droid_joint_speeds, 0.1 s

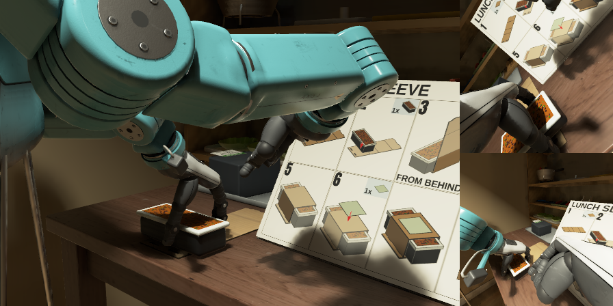R joints 39 8 -38 66 78 -78 -25, 408 18 152, -58 29 -76, 45 89 0, 0, tips 21 44 80, 17 47 124, 6 44 74. L joints 2 6 -40 98 -34 -89 71, 351 139 35, -8 11 -99, -83 -55 0, 92, tips 15 7 125, 22 -99 125, 4 -100 126. Torso joints 404. Base. Camera 237 -647 310, 21 96 -19, 98 -22 -1

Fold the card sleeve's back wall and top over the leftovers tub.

[0.00, 0.00, 0.00, 0.00, 0.00, 0.00, 0.00, 1.00, 0.000, 0.000, 0.000, 0.000, 0.000, 0.000, 0.000, 0.000, 0.000, -0.03, 0.02, 0.01, 0.33, -0.03, -0.20, -0.14, 0.04, 0.000, 0.000, 0.000, 0.000, 0.000, 0.000, 0.000, 0.000, 0.000, 0.000, 0.000, 0.000, 0.00]
